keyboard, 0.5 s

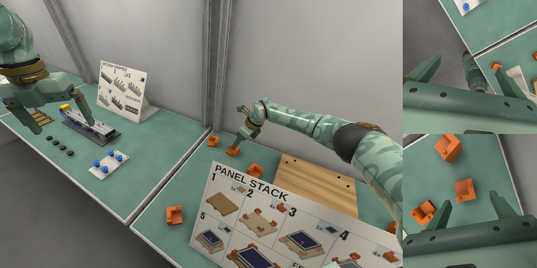R 181 530 552, -22 95 21, 68 -1 74, 76. L -345 255 324, 0 100 0, 96 0 26, 110. Base. Camera 618, 0 66 75, 100 0 0

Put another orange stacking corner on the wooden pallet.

B 5 4 0.2
